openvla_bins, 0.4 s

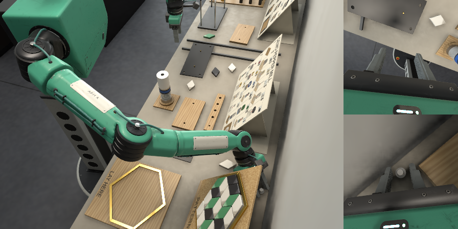R 317 267 989, 46 86 23, -80 51 -32, 36. L 29 -372 1314, 10 64 77, -17 77 -62, 61. Base. Camera 975, -10 -64 -77

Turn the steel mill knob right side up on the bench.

130 130 128 128 128 128 83 128 128 128 128 128 128 140 128 128 128
